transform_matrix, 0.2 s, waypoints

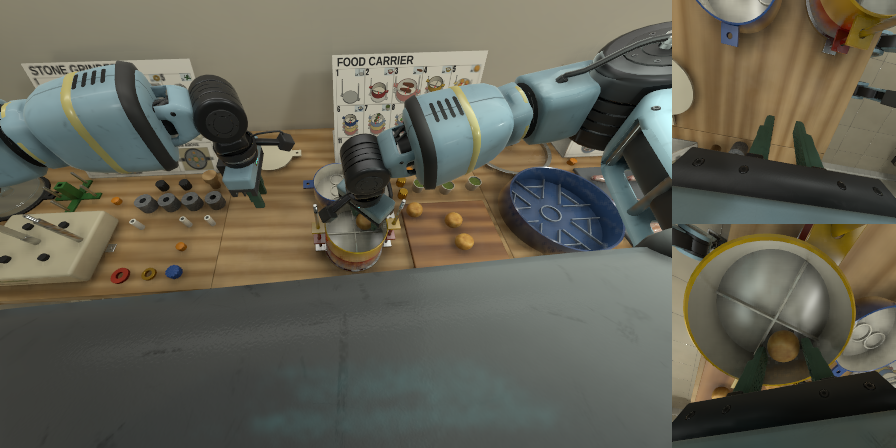R 420 -106 94, 12 -14 -98, 77 64 0, 48. L 470 133 147, 0 0 -100, -100 5 0, 27. Base. Head -6 60. Camera 149 -7 556, 49 -5 -87, -10 -99 0
right matrix: -0.631 0.766 0.125 0.420 0.752 0.643 -0.145 -0.106 -0.191 0.002 -0.982 0.094; gripper: 0.048
left matrix: -0.047 -0.999 0.002 0.470 -0.999 0.047 0.002 0.133 -0.002 -0.002 -1.000 0.147; gripper: 0.027
base: 0.000 0.000 0.000
head: -0.101 1.051

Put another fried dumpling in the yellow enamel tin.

right matrix: -0.631 0.766 0.125 0.420 0.752 0.643 -0.145 -0.106 -0.191 0.003 -0.982 0.109
head: -0.099 1.050
